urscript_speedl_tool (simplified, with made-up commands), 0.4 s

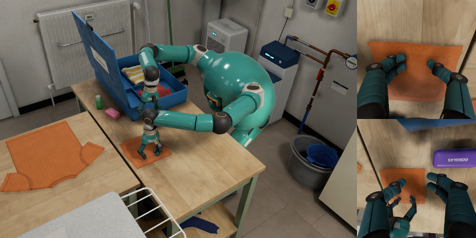R -108 1005 1221, -8 99 -5, 84 10 54, 44, tips 0 -31 146, 12 29 146, -12 30 146. L -86 1106 1050, 0 100 0, -84 0 -54, 43, tips 0 30 145, 12 -29 147, -12 -30 146. Base. Camera 1925, 3 64 77, 100 -4 0

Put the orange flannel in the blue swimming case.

right: speedl(in_tool([-0.052, -0.079, 0.071, -0.10, 0.00, 0.00]), a=5)
right: rq_move(170)
right: set_thumb([0.000, -0.004, -0.001])
right: set_index([0.000, 0.002, 0.000])
right: set_middle([0.000, 0.000, 0.000])
left: speedl(in_tool([0.000, 0.000, 0.000, 0.00, 0.00, 0.00]), a=5)
left: rq_move(167)
left: set_thumb([0.000, 0.000, 0.003])
left: set_index([0.000, 0.000, 0.000])
left: set_middle([0.000, 0.002, 0.000])
set_base([0.000, 0.000, 0.000])
